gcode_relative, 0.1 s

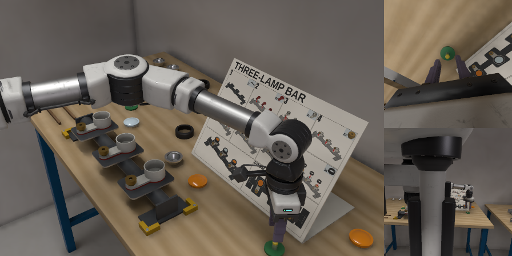R 734 -422 65, -1 0 -100, 59 81 -1, 36. Base. Camera 233 -810 711, 50 68 -54, 80 -59 -1

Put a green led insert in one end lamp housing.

G91 G1 X-0.3 Y0.2 Z-1.6
